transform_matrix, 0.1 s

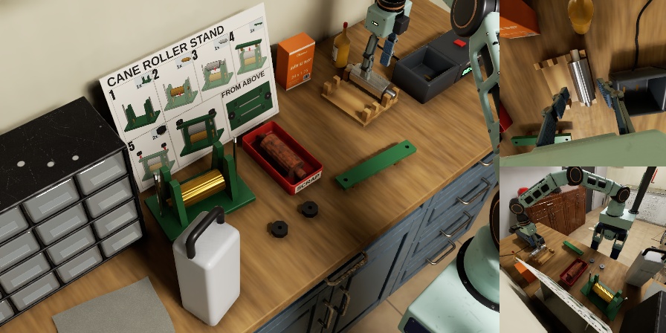R 577 -395 919, 0 0 -100, 0 -100 0, 68. Base. Camera -9 615 1876, 45 -44 -77, -68 -73 1
matrix: 1.000 0.003 -0.002 0.577 0.003 -1.000 -0.001 -0.395 -0.002 0.001 -1.000 0.919; gripper: 0.068
base: 0.000 0.000 0.000

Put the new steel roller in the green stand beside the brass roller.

matrix: 1.000 0.003 -0.002 0.582 0.003 -1.000 -0.001 -0.395 -0.002 0.001 -1.000 0.903
